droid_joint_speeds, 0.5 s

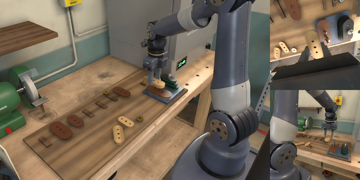R joints 17 22 97 0 62 -18, 432 -115 1011, 0 1 -100, 1 -100 -1, 41. Torso joints 516. Base. Camera -35 562 1536, 53 -62 -58, -76 -65 0

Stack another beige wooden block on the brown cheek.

[0.21, 0.07, -0.15, 0.00, 0.08, -0.21, 0.71, 0.000, 0.000, 0.000, 0.000]
